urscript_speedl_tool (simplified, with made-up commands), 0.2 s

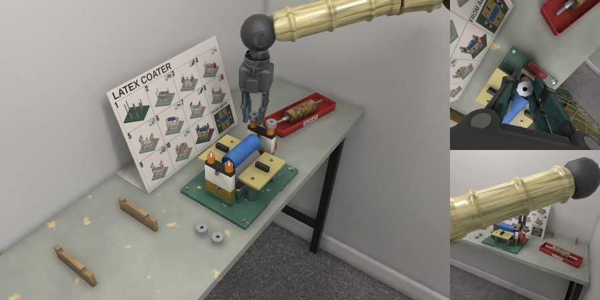R 80 619 913, 0 100 0, 96 0 -28, 27. Base. Camera 792, 0 63 77, 100 0 0

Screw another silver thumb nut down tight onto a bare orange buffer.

speedl(in_tool([0.000, 0.000, 0.000, -0.01, -0.04, 1.91]), a=5)
rq_move(255)
set_base([0.000, 0.000, 0.00])
